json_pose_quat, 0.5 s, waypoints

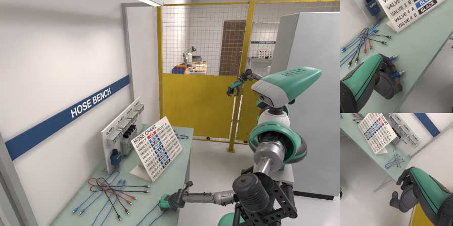R 289 -482 382, 0 0 -100, 91 42 0, 10, tips 17 29 106, 17 65 108, 6 43 74, -10 40 66, -22 39 60. L 446 391 -5, -5 -20 -98, -97 22 0, 5, tips 18 -33 105, 19 -61 107, 6 -43 69, -10 -41 62, -21 -40 56. Base. Camera 128 1072 886, 39 -83 -40, -91 -42 -1
{"right": {"position": [0.289, -0.482, 0.382], "rotation": [0.001, -0.538, -0.843, 0.000], "gripper": 0.010, "thumb": [0.017, 0.029, 0.106], "index": [0.017, 0.065, 0.108], "middle": [0.006, 0.043, 0.074], "ring": [-0.010, 0.040, 0.066], "little": [-0.022, 0.039, 0.060]}, "left": {"position": [0.446, 0.391, -0.005], "rotation": [0.081, 0.620, -0.778, 0.064], "gripper": 0.005, "thumb": [0.018, -0.033, 0.105], "index": [0.019, -0.061, 0.107], "middle": [0.006, -0.043, 0.069], "ring": [-0.010, -0.041, 0.062], "little": [-0.021, -0.040, 0.056]}, "base": [0.000, 0.000, 0.000]}

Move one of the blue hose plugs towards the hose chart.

{"right": {"position": [0.289, -0.481, 0.382], "index": [0.018, 0.065, 0.107], "middle": [0.006, 0.043, 0.075], "little": [-0.021, 0.039, 0.059]}, "left": {"gripper": 0.021, "thumb": [0.017, -0.021, 0.106], "index": [0.017, -0.073, 0.107], "middle": [0.006, -0.043, 0.074], "ring": [-0.010, -0.040, 0.066], "little": [-0.021, -0.039, 0.060]}}
